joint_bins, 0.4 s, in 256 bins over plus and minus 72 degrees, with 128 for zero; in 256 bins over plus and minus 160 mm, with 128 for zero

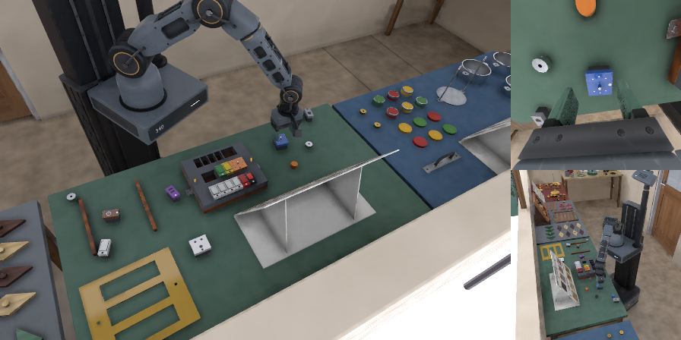R joints -29 47 94 0 39 57, 492 241 70, 0 0 -100, -47 -88 0, 64. Torso joints 568. Base. Camera 878 -543 919, -33 53 -78, 80 59 6

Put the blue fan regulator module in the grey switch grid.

128 129 129 128 126 133 172 128 128 128 128
